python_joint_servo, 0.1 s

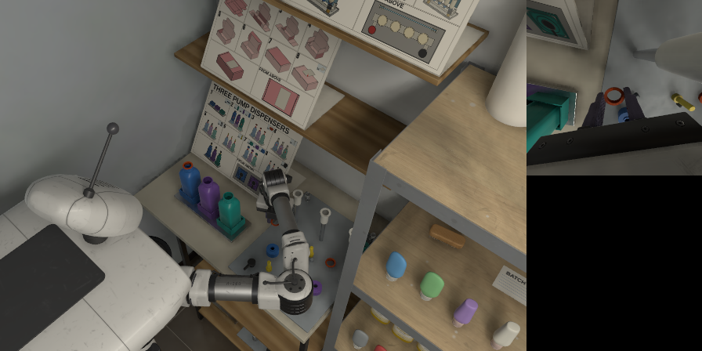R joints 60 92 -91 115 -91 86 -151, 701 -18 70, 6 0 -100, 44 -90 2, 33. Torso joints 591. Base. Camera 6 -603 1423, 46 43 -78, 67 -74 -1
arm.servo_j([1.042, 1.609, -1.593, 2.000, -1.590, 1.498, -2.642])
arm.gripper.move(0.033)
torso.move(0.591)
base.move(0.000, 0.000, 0.000)

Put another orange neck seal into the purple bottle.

arm.servo_j([1.002, 1.659, -1.518, 2.046, -1.537, 1.526, -2.509])
arm.gripper.move(0.023)
